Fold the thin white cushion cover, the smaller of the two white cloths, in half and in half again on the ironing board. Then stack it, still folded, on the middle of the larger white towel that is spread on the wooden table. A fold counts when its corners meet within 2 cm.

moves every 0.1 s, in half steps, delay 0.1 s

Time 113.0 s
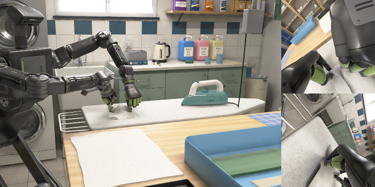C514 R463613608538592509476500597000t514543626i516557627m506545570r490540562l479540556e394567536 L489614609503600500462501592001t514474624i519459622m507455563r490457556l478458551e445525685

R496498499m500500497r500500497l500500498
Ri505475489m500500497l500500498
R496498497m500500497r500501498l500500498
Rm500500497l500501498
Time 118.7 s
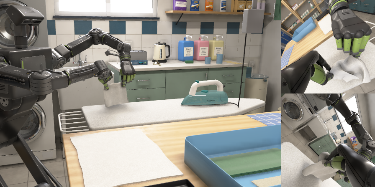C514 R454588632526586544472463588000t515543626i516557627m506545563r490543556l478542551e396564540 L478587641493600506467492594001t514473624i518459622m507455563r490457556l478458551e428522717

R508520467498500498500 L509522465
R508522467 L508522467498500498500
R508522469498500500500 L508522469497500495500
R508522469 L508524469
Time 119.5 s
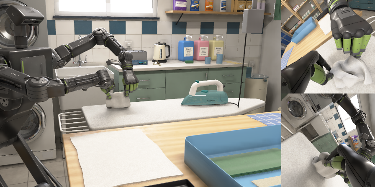C514 R459599619527586543471465589000t515543626i516557627m506545563r490543556l478542551e393570536 L483598627497600504466495594001t514473624i518459622m507455563r490457556l478458551e437522704

R507524473498500500500 L508526471
R505526473e498504498 L508526469498500498500
R506526471498500498500 L508526469499500496500
R508524469 L506526469499498496500
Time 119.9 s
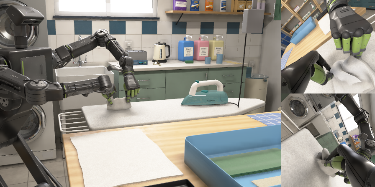C514 R461605613527587542471466589000t515543626i516557627m506545563r490543556l478542551e392573536 L486605620499600503466497594001t514473624i518459622m507455563r490457556l478458551e441524698

R508524471498500500500 L506524471
R505522474 L505522473498500498500
R504516480498500500500 L504516478497500495500
R503512484 L503512484
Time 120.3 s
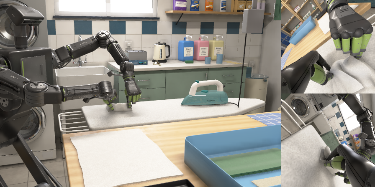C514 R463611607528587541471467590000t515543626i516557627m506545563r490543556l478542551e392575535 L488610613501600502465498594001t514473624i518459622m507455563r490457556l478458551e444526691

R500506492 L500506492
hold
hold
hold
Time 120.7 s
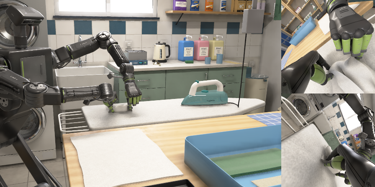C514 R463613605528587541471467590000t515543626i516557627m506545563r490543556l478542551e392575536 L489612611503600501465500594001t514473624i518459622m507455563r490457556l478458551e445527689

R498498498
Li503513493
L498504500t502487497i500503498m500500502r500501502l500501501
Lt502497499i498482504m500501507r500501504l501501503
Lt501505500i497475503r500503507l501502507
L498500498t501508501i497472502m500500506r500502508l501501505
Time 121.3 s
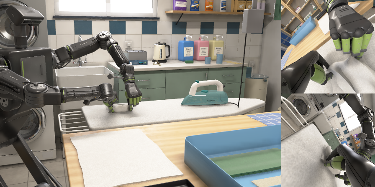C514 R464613605528587541471467590000t515543626i516557627m506545563r490543556l478542551e392575536 L489612611502600501465500594002t514470623i517450624m507456567r490458559l478459553e445527689

Lt500508501m500500502r500501505
Li499491500m500500502r500500502l500500502
L496498497m499500502r500500501
Li500501500r500500501l500500502
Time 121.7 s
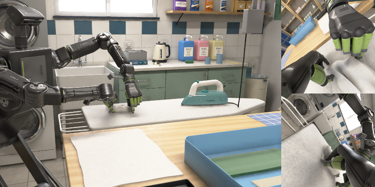C514 R464612605528587541471467590000t515543626i516557627m506545563r490543556l478542551e392575535 L489613611503600501465500594022t515479624i515427626m507456571r490460565l479460558e445527688

L498498498m500500502
L498496498m500500502l500501501
L496484501502500502500
L492470509501498504500
L481464525501498506500
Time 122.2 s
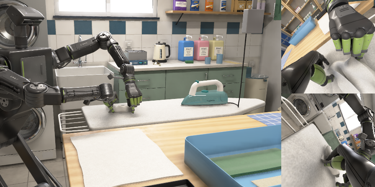C514 R464613605528587541471467590000t515543626i516557627m506545563r490543556l478542551e392575535 L489612611502600502465499594022t515479624i515427626m506456574r490460566l478461559e445527688

L468466539502498509500e481482537
L463474546502498509500e478482543
L460484547502498509500e477490545
L458494549502498509500e477498546
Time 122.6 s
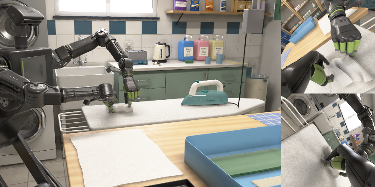C514 R464612605528587541471467590000t515543626i516557627m506545563r490543556l478542551e392575536 L483605618496600502463496593022t515479624i515427626m506456574r490460566l478461559e441523696

L458500549502498509500e477502546
L462506548502500509500e480506543
L465514544502500509500
L473518534502498509500
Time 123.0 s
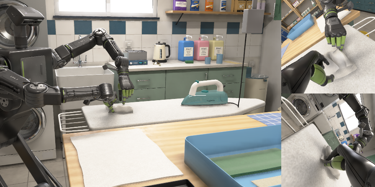C514 R464612605528587541471467590000t515543626i516557627m506545563r490543556l478542551e392575535 L475606629490599504463493593022t515479624i515427626m506456574r490460566l478461559e435523706

L484516521503498507500
L492508511
L495502503502500502500
hold
